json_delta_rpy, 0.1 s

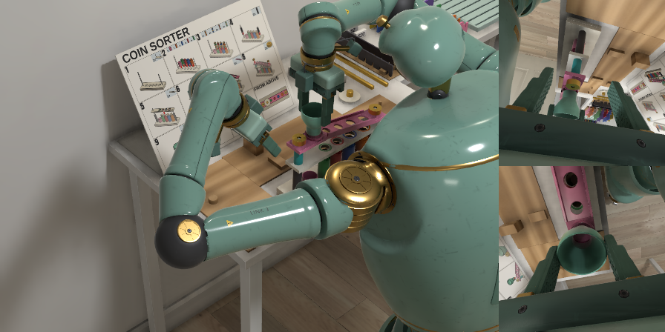R 372 82 221, 0 0 -100, -100 0 0, 55. L 374 225 219, 2 -55 -83, 100 3 0, 70. Base. Camera -605 1068 1241, 59 -49 -64, -64 -77 0

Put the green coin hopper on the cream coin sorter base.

{"right": {"position": {"x": 0.0, "y": -0.2, "z": -1.2}, "grip": 0.45}}
